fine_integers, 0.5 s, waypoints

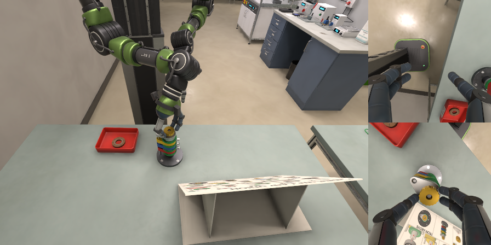R 490 52 1014, -1 1 -100, -58 82 1, 38, tips 0 -29 145, 12 26 146, -12 26 146. L 245 155 990, 0 -1 -100, 99 -11 0, 73, tips 0 46 146, 12 -44 146, -12 -45 147. Base. Camera 919 -17 1482, -68 19 -70, 24 97 4
48966,5154,101399,9465,-29895,-185,3837,0,-2929,14490,1152,2602,14649,-1152,2634,14627,24478,15508,99019,23420,20902,-123,7337,0,4583,14553,1152,-4444,14646,-1151,-4483,14658,0,0,0

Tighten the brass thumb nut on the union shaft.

48776,5004,101440,25417,-18449,-106,3925,0,-3096,14491,1151,2546,14649,-1152,2710,14626,24403,15504,99037,23429,20903,-95,7368,0,4635,14551,1152,-4519,14637,-1152,-4452,14657,17,-33,-5
